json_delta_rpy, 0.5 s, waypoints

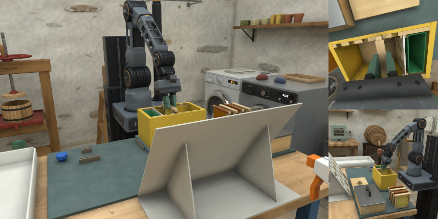R 396 25 168, 31 0 -95, 0 -100 0, 17. Base. Camera 1263 -392 441, -87 39 -29, 41 91 -1

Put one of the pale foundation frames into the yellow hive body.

{"arm": {"position": {"x": -0.7, "y": 0.7, "z": -16.6}, "grip": 0.00}}
